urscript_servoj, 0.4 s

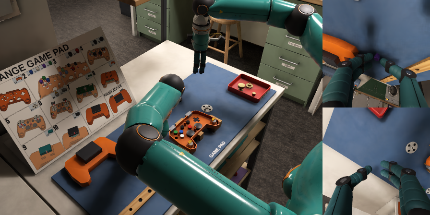R joints 126 64 -93 66 -72 90 79, 629 -285 102, 0 0 -100, -61 79 0, 19, tips 0 -19 146, 12 18 147, -12 17 147. L joints 126 39 -96 85 -91 102 -91, 552 131 33, 9 52 -85, -93 -25 -26, 16, tips 0 17 145, 12 -16 146, -12 -16 146. Torso joints 380. Base. Camera 147 525 720, 47 -58 -66, -78 -63 0
servoj([2.2030, 1.1187, -1.6236, 1.1455, -1.2485, 1.5748, 1.3866]) # right
rq_move(216) # right
set_thumb([0.000, -0.019, 0.146]) # right
set_index([0.012, 0.018, 0.147]) # right
set_middle([-0.012, 0.017, 0.147]) # right
servoj([2.2045, 0.6880, -1.6703, 1.4896, -1.5841, 1.7844, -1.5964]) # left
rq_move(222) # left
set_thumb([0.000, 0.017, 0.145]) # left
set_index([0.012, -0.016, 0.146]) # left
set_middle([-0.012, -0.016, 0.146]) # left
set_torso([0.380])
set_base([0.000, 0.000, 0.0000])

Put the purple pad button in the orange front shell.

servoj([2.2055, 1.1200, -1.6231, 1.1464, -1.2486, 1.5764, 1.3870]) # right
rq_move(215) # right
servoj([2.2253, 0.6878, -1.6983, 1.4888, -1.5635, 1.7721, -1.6012]) # left
rq_move(223) # left
set_index([0.012, -0.015, 0.146]) # left
set_base([0.000, 0.000, -0.0004])
